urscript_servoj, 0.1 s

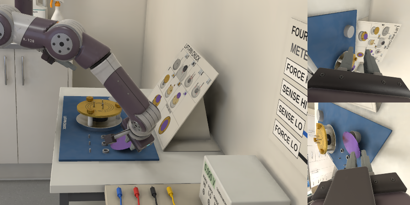R joints 14 81 3 54 -130 -68 103, 566 -151 55, -2 73 -68, 52 -57 -63, 16. L joints 51 13 66 102 -65 -64 -90, 399 318 162, 86 -23 -45, 44 -11 89, 30. Torso joints 840. Base. Camera 384 -1352 642, 18 92 -35, 98 -16 8
servoj([0.2438, 1.4166, 0.0607, 0.9401, -2.2695, -1.1813, 1.8000]) # right
rq_move(211) # right
servoj([0.8915, 0.2317, 1.1444, 1.7801, -1.1397, -1.1092, -1.5788]) # left
rq_move(174) # left
set_torso([0.840])
set_base([0.000, 0.000, 0.0000])

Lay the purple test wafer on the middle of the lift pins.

servoj([0.2273, 1.4503, 0.0441, 0.9028, -2.2736, -1.1920, 1.8368]) # right
